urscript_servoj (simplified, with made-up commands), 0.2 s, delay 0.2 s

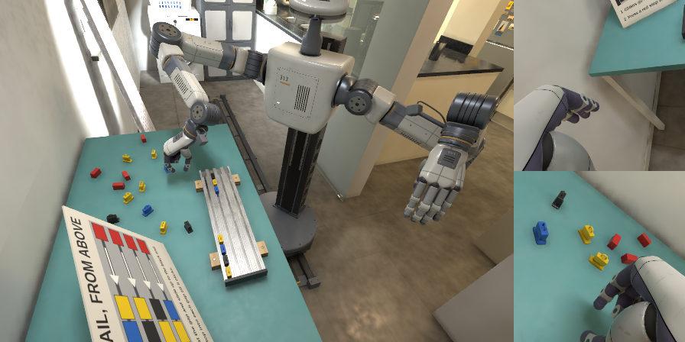R joints 112 36 -123 114 -114 84 -56, 538 -204 76, 0 0 -100, 72 -70 -1, 14, tips 15 26 124, 15 68 125, 6 44 74, -10 40 66, -21 38 59. L joints -8 74 47 119 81 -96 18, 407 463 240, 0 0 -100, -100 0 0, 96, tips 15 12 123, 21 -106 124, 4 -106 125, -13 -107 122, -28 -104 102. Torso joints 653. Base. Camera 973 347 663, -66 -37 -66, -54 84 7
right: servoj([1.9557, 0.6318, -2.1451, 1.9885, -1.9828, 1.4676, -0.9801])
right: rq_move(217)
right: set_thumb([0.015, 0.026, 0.124])
right: set_index([0.015, 0.068, 0.125])
right: set_middle([0.006, 0.044, 0.074])
right: set_ring([-0.010, 0.040, 0.066])
right: set_little([-0.021, 0.038, 0.059])
left: servoj([-0.1414, 1.2996, 0.8152, 2.0844, 1.4086, -1.6714, 0.3104])
left: rq_move(0)
left: set_thumb([0.015, 0.012, 0.123])
left: set_index([0.021, -0.106, 0.124])
left: set_middle([0.004, -0.106, 0.125])
left: set_ring([-0.013, -0.107, 0.122])
left: set_little([-0.028, -0.104, 0.102])
set_torso([0.653])
set_base([0.000, 0.000, 0.0000])

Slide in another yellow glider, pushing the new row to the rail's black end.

right: servoj([1.9444, 0.7481, -2.1793, 1.7738, -2.0184, 1.3413, -1.2307])
right: set_ring([-0.010, 0.040, 0.065])
right: set_little([-0.021, 0.039, 0.059])
set_base([0.000, 0.000, 0.0001])
